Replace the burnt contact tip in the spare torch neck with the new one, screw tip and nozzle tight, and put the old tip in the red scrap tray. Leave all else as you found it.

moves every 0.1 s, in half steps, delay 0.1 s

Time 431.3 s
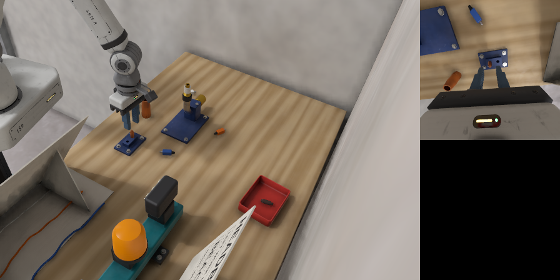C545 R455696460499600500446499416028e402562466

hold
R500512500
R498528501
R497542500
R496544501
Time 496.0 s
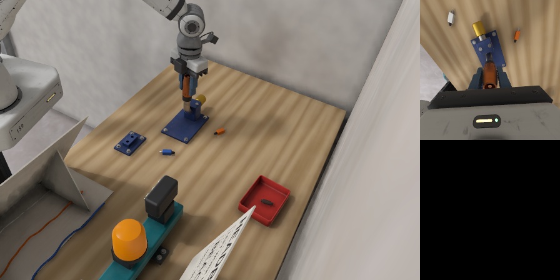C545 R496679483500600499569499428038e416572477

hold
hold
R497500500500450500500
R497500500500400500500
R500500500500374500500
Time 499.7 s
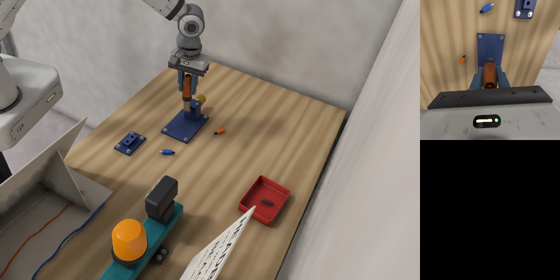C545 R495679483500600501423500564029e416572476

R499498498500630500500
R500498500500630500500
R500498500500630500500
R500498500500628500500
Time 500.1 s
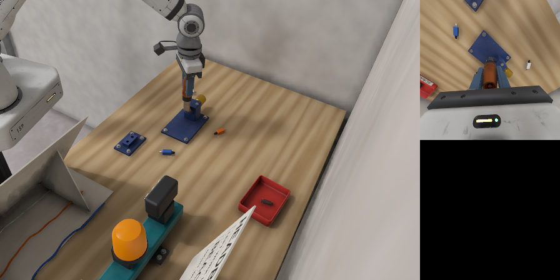C545 R495679483500600500502500600029e416572476

R500498500500630500500
R500498500500630500500
R500498500500630500500
R500498500500628500500
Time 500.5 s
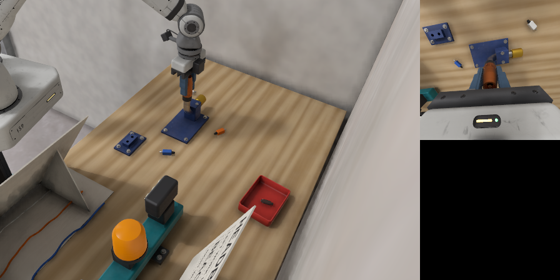C545 R496679483501600500579500561029e416572476

R500498500500628500500
R500498500500630500500
R500498500500626500500
R500498500500610500500
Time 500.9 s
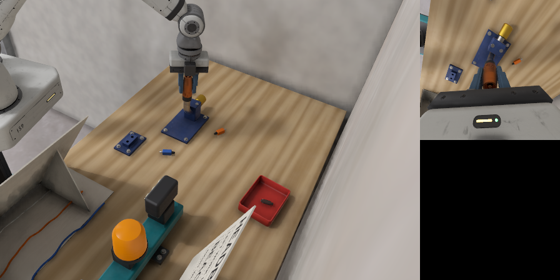C545 R496679483500600499598500478029e416572476

R500498500500592500500
R500498500500570500500
R502498499500554500500
R500498500500536500500
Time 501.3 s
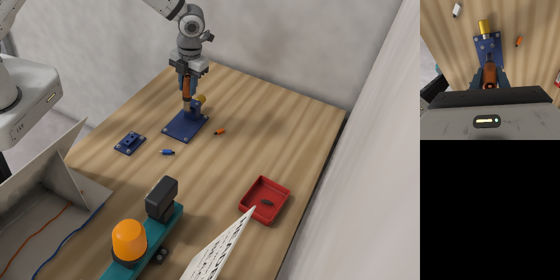C545 R496679483500600499577500436030e416572476

R502498499500524500500
hold
hold
hold
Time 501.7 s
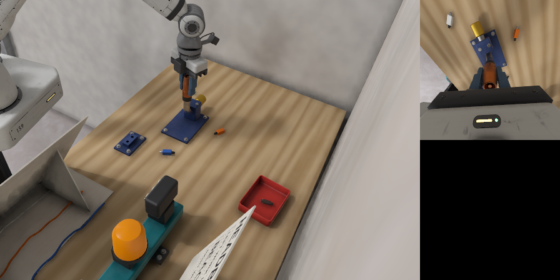C545 R496679483500600499567500426029e416572476

R502498499500528500500
R502498499500552500500
R502498499502552499500
R499498498500536500500
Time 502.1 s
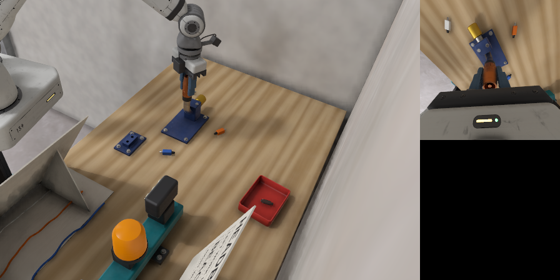C545 R496679483500600500551500414030e416572476

R499498498500518500500
hold
R499500498500504500500
hold
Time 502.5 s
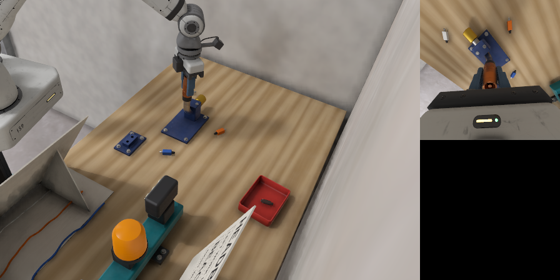C545 R495679482500600500542500409030e416572476

hold
R499500498500502500530
hold
hold
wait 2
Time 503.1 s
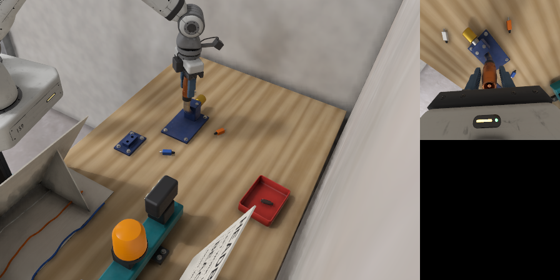C545 R495679482500600500541500409051e416572476

hold
R500490500
R500474500
R498446501
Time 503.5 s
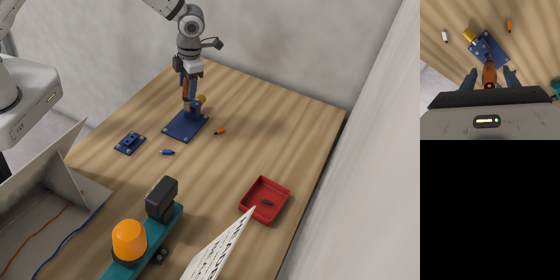C545 R495678482500600500541500409060e415571476

R495418504
R498402504
R500402503
R503412500
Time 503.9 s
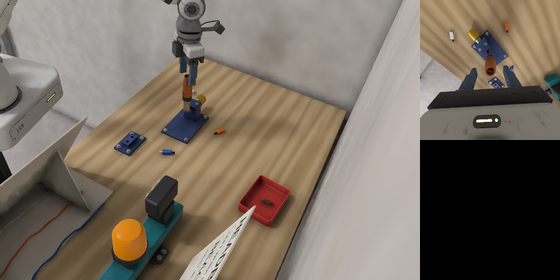C545 R495662483500600500541499409060e409566476

R502422499
R500436497
R500452497
R500470500
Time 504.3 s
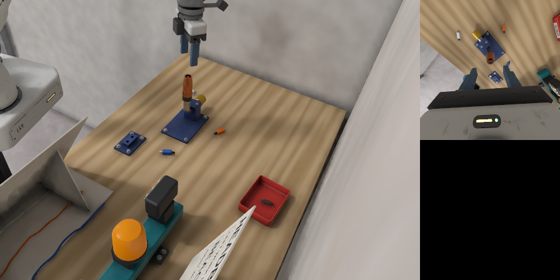C545 R495646482500600500541500409060e405564476

hold
hold
R500500500
hold
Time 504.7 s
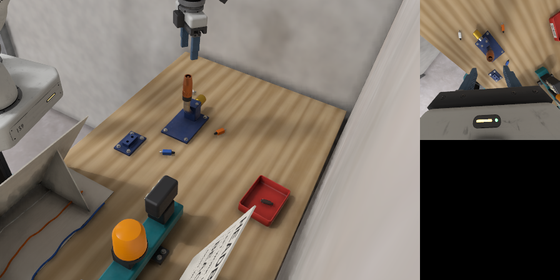C545 R495645483500600500541500409060e405564476

hold
hold
hold
hold
